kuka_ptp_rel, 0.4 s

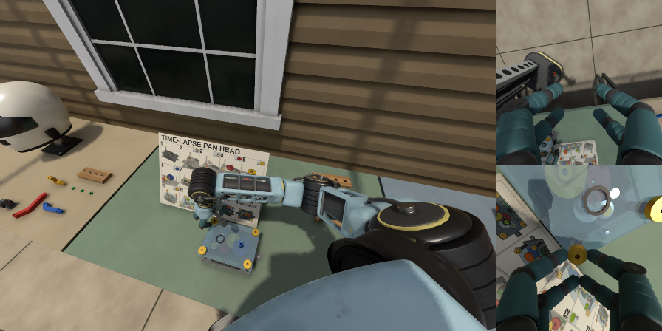R joints 39 25 -61 103 -139 96 138, 431 -67 88, 11 3 -99, -23 97 0, 21, tips 19 -20 131, 19 17 131, -19 7 127, -19 -7 127. L joints 96 120 -68 126 -76 113 44, 236 472 371, 0 0 -100, 82 57 0, 40, tips 19 28 131, 19 -28 131, -19 -28 131, -19 27 131. Torso joints 797. Base. Head -30 48. Camera 119 -38 676, 58 -34 -74, -50 -87 0

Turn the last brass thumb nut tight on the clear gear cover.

R: PTP_REL {A1 6.03, A2 2.87, A3 -6.30, A4 -0.46, A5 10.46, A6 -5.57, A7 -44.29}
R: GRIP(27.3)
R: SET_thumb({thumb_x 0.1, thumb_y -1.8, thumb_z 0.1})
R: SET_index({index_x 0.0, index_y 3.2, index_z 0.1})
R: SET_middle({middle_x 0.0, middle_y 6.1, middle_z 1.2})
R: SET_ring({ring_x 0.0, ring_y -6.1, ring_z 1.2})
L: PTP_REL {A1 0.08, A2 0.15, A3 0.10, A4 0.20, A5 0.11, A6 0.08, A7 0.06}
L: GRIP(40.4)
